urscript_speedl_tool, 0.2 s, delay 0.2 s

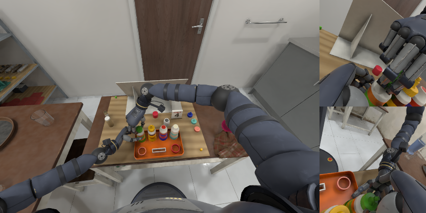R -113 556 305, 0 100 0, -68 0 -73, 28, tips 14 23 124, 24 66 126, 6 66 126, -10 40 63, -21 39 57. L -116 613 307, 92 35 19, 21 0 -98, 38, tips 15 -17 124, 21 -71 126, 4 -71 125, -12 -69 122, -28 -88 110. Base. Camera 700, 0 77 64, 100 0 0

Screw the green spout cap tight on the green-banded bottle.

speedl(in_tool([-0.002, 0.000, 0.001, -0.01, 0.00, 0.57]), a=5) # right
rq_move(221) # right
set_thumb([0.000, 0.000, 0.000]) # right
set_index([0.000, 0.000, 0.000]) # right
set_middle([0.000, 0.000, 0.000]) # right
set_ring([0.000, 0.000, -0.009]) # right
set_little([-0.001, 0.000, -0.005]) # right
speedl(in_tool([0.000, 0.000, 0.000, 0.00, 0.00, 0.00]), a=5) # left
rq_move(193) # left
set_thumb([0.000, 0.000, 0.000]) # left
set_index([0.000, 0.000, 0.000]) # left
set_middle([0.000, 0.000, 0.000]) # left
set_ring([0.000, 0.000, 0.000]) # left
set_little([0.000, 0.000, 0.000]) # left
set_base([0.000, 0.000, 0.00])
